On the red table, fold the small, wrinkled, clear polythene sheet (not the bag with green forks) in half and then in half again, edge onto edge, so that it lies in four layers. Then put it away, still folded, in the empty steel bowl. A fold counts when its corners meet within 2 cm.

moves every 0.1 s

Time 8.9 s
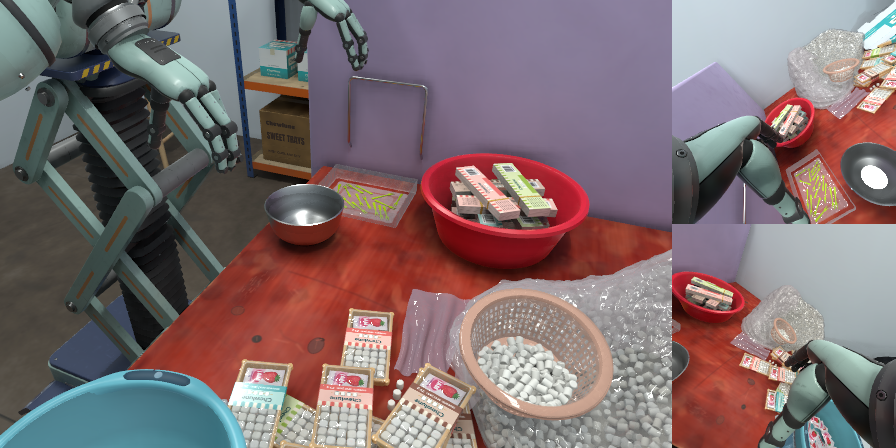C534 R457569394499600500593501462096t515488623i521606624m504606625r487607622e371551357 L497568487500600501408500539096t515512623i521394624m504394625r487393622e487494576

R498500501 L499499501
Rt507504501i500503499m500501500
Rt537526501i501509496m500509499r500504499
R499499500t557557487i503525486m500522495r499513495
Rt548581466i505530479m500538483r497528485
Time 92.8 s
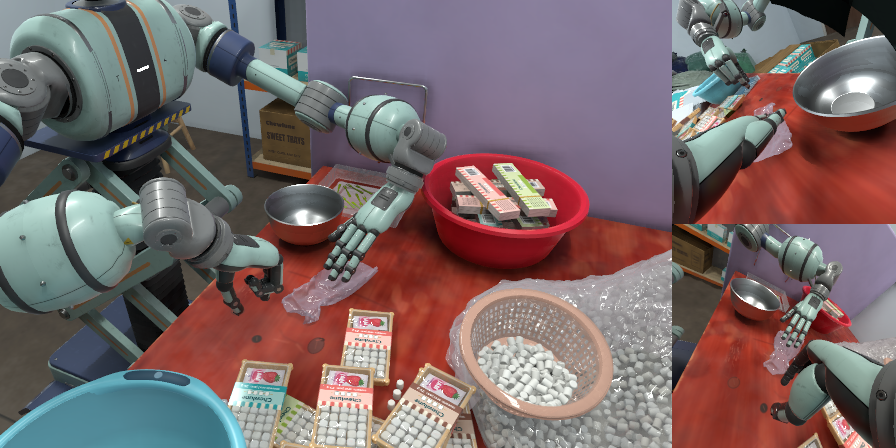C534 R470626388497600501577502564016t515525624i515569625m506544574r490540566e374593358 L516641435502600504573495569030t555396575i526356597m504346602r482355597e490599515

L497502502
L498501501
hold
hold
hold
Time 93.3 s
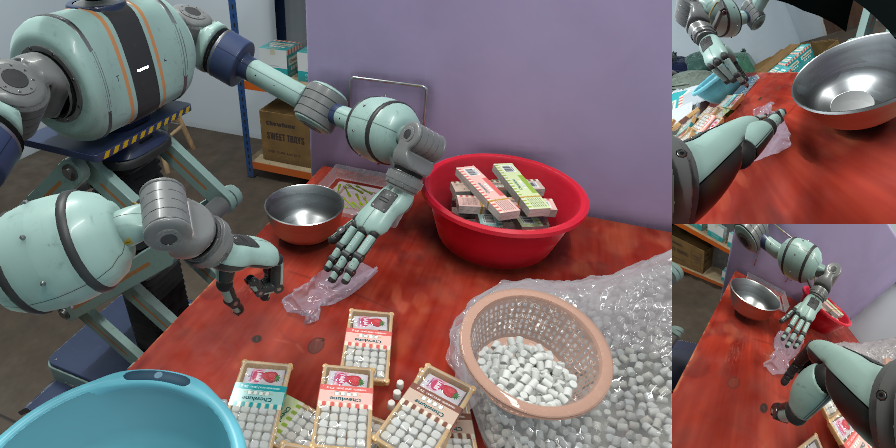C534 R470626388497600501577502564016t515525624i515569625m506544574r490540566e375593358 L516641435502600504573495569030t555396575i526356597m504346602r482355597e490599515

L496499500
L494501498
L492502496
L490502494
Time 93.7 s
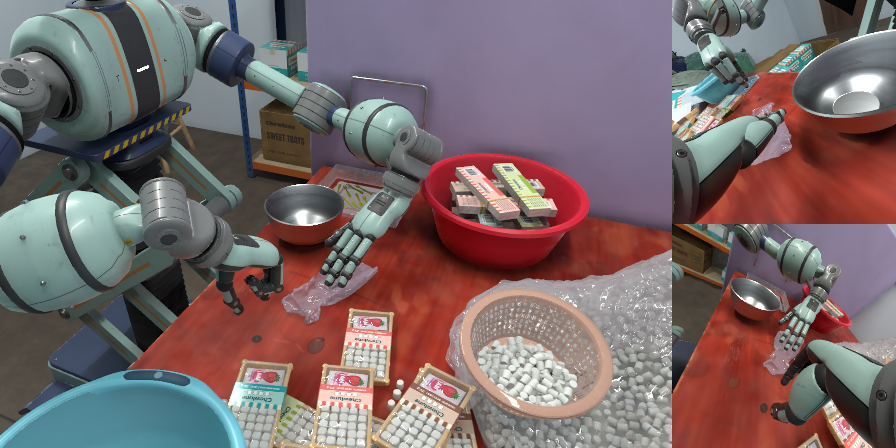C534 R470626389497600501577502564016t515525624i515569625m506544574r490540566e375593358 L515642434502600504573495569030t555396575i526356597m504346602r482355597e489600514

L488502492
L487502490
L487502491
L487503492
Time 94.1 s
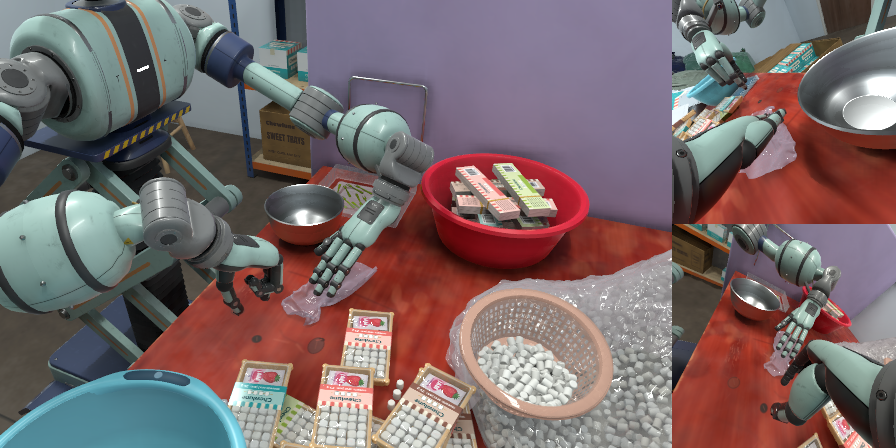C534 R470626388497600501577502564016t515525624i515569625m506544574r490540566e375593358 L510644430502600504573495568030t555396575i526356597m504346602r482355597e487601511

L490503494
L492502496
L495501498
hold
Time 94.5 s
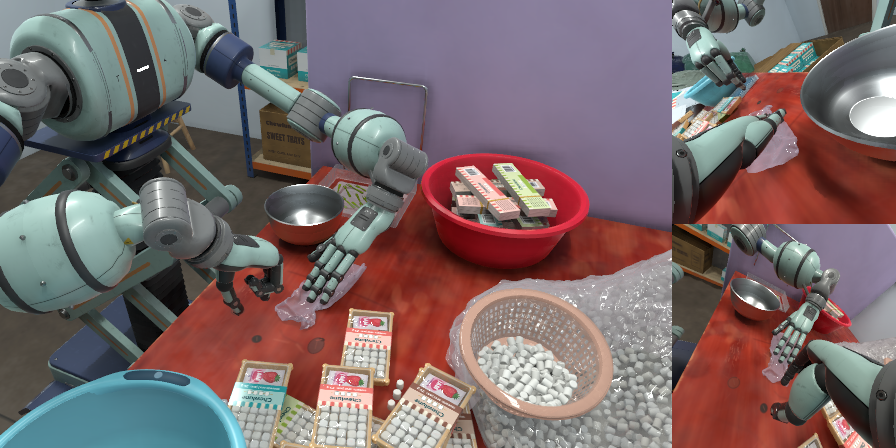C534 R470626389497600501577502564016t515525624i515569625m506544574r490540566e375593358 L508645427502600504573495569030t555396575i526356597m504346602r482355597e486602510

hold
hold
hold
hold
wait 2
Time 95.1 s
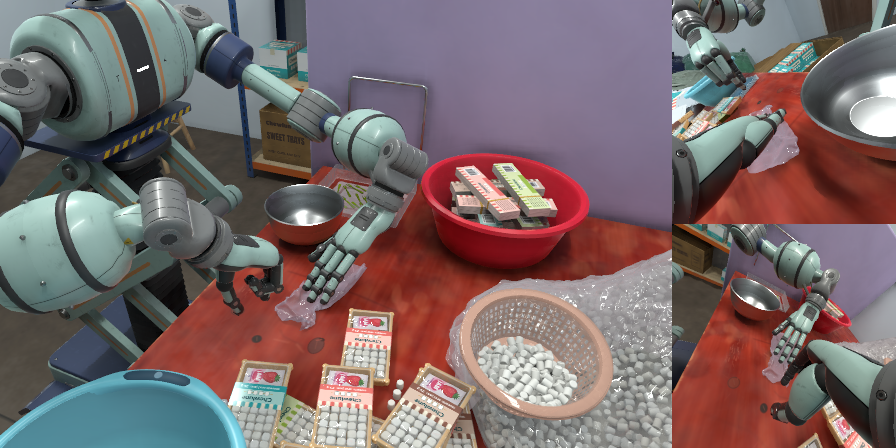C534 R470626389497600501577502564016t515525624i515569625m506544574r490540566e375593358 L508645427502600504573495569030t555396575i526356597m504346602r482355597e486602510

Le494499489
Le491503486
Le490503485
Le490502485
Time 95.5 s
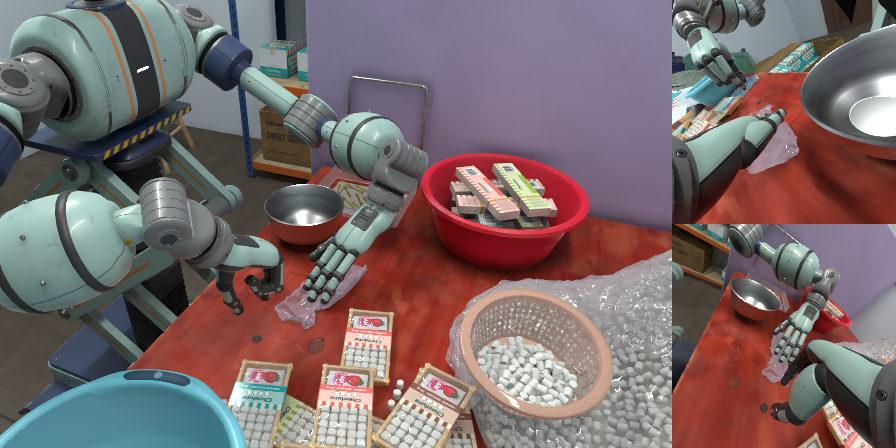C534 R470626389497600501577502564016t515525624i515569625m506544574r490540566e375593358 L508645427502600504573496569030t555396575i526356597m504346602r482355597e484605508

hold
Le495497489
hold
hold
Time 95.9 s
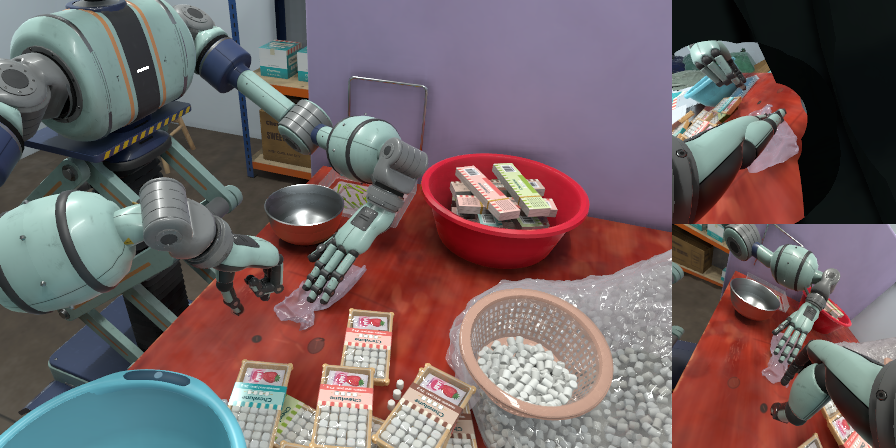C534 R470626389497600501577502564016t515525624i515569625m506544574r490540566e375593358 L508645427502600504573496569030t555396575i526356597m504346602r482355597e481607506

hold
hold
R498502507501501501500 L495487499e504485495
R496504514502502503500 L492475496500499500500e508479497
R496506517502503504500 L494474495500495499500e509480499
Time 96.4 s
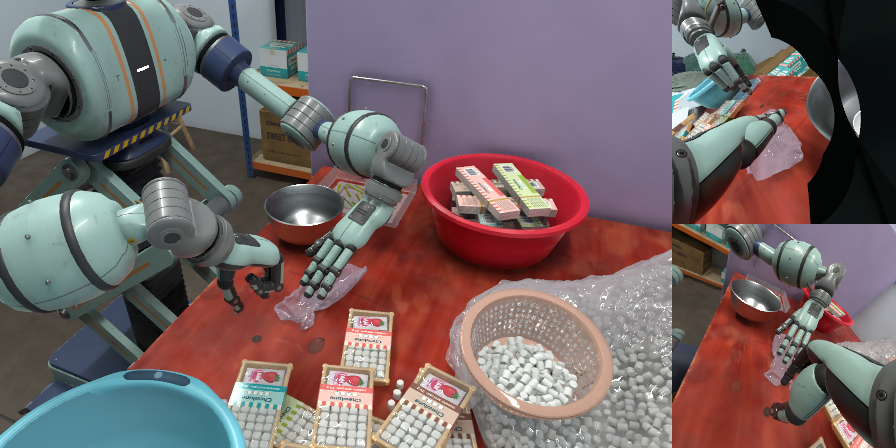C534 R470627391495600502578502563016t515525624i515569625m506544574r490540566e375594358 L506640426503600504572495569030t555396575i526356597m504346602r482355597e483604507

R496506517502503504500 L496482496499490500500e508487502
R496506517503502503500 L499488496499486500500e507492506
R496505516502502503500 L500492497499483500500e505497506
R496506516502503503500 L500493498499482500500
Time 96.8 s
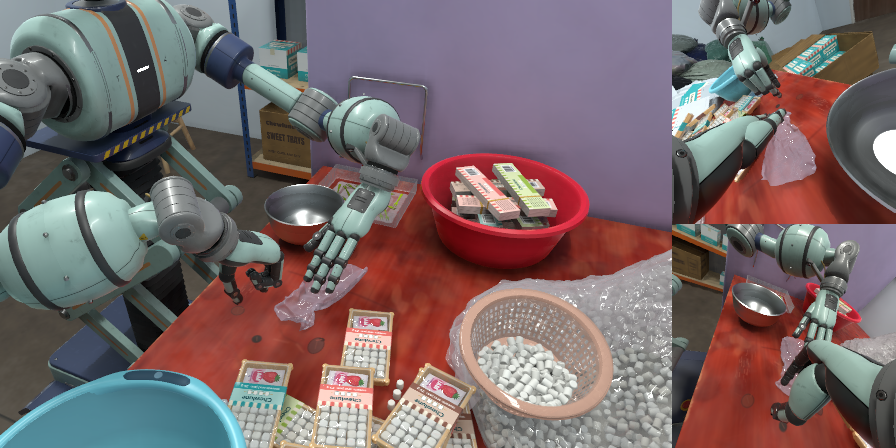C534 R468630399490599506580505560016t515525624i515569625m506544574r490540566e376596359 L506635424502600504558495582030t555396575i526356597m504346602r482355597e487602511

R496505516502503503500 L500493497499482500500
R495506517503503504500 L501494497499482500500
R496506516503503504500 L501494497499482500500
R496506516502502503500 L501494498499482500500
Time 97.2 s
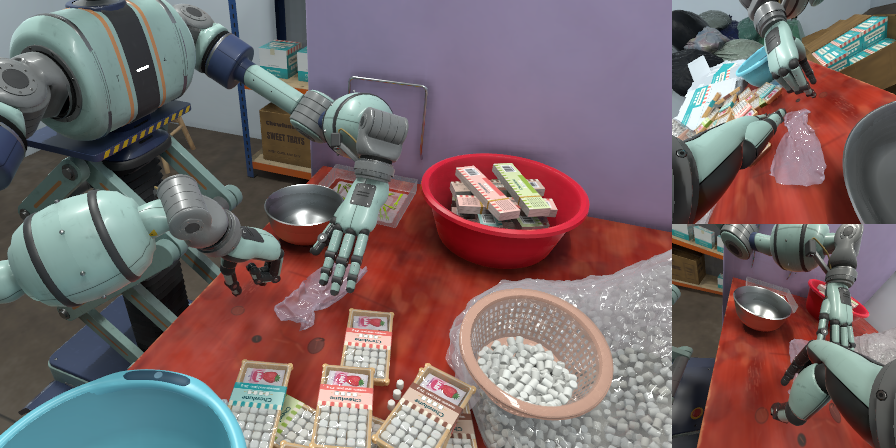C534 R467632406484598510582507557016t515525624i515569625m506544574r490540566e378598360 L507632422501600503534497594030t555396575i526356597m504346602r482355597e487605515

R496505515502502503500 L501494498499482500500
R497503510 L500494497500483500500
L500494497500483500500
L500494497499482499500
